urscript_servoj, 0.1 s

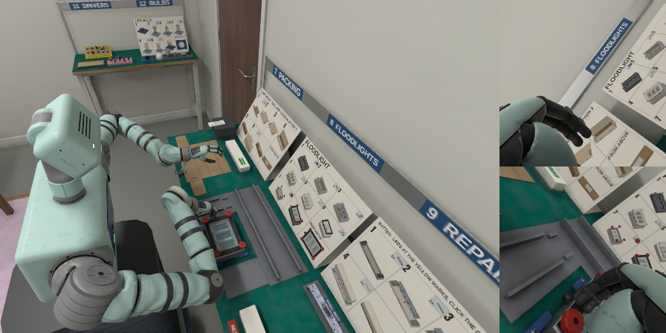R joints 61 11 -65 113 68 -136 131, 382 79 60, 0 0 -100, 99 15 0, 37, tips 12 15 104, 17 64 105, 3 64 105. L joints 19 82 -35 134 -14 -58 110, 499 289 168, 77 0 -64, -63 17 -76, 37, tips 13 -14 105, 18 -63 105, 3 -64 105. Torso joints 224. Base. Camera 268 -573 920, 30 68 -67, 93 -38 4
servoj([1.0579, 0.1984, -1.1395, 1.9711, 1.1839, -2.3757, 2.2790]) # right
rq_move(139) # right
set_thumb([0.012, 0.015, 0.104]) # right
set_index([0.017, 0.064, 0.105]) # right
set_middle([0.003, 0.064, 0.105]) # right
servoj([0.3329, 1.4293, -0.6051, 2.3455, -0.2411, -1.0149, 1.9271]) # left
rq_move(139) # left
set_thumb([0.013, -0.014, 0.105]) # left
set_index([0.018, -0.063, 0.105]) # left
set_middle([0.003, -0.064, 0.105]) # left
set_torso([0.224])
set_base([0.000, 0.000, 0.0000])

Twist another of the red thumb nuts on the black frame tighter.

servoj([1.1201, 0.2148, -1.1464, 1.9878, 1.2695, -2.4030, 2.3437]) # right
rq_move(138) # right
set_thumb([0.013, 0.015, 0.104]) # right
set_middle([0.003, 0.063, 0.105]) # right
rq_move(140) # left
set_middle([0.004, -0.065, 0.105]) # left
set_base([0.000, 0.000, -0.0004])
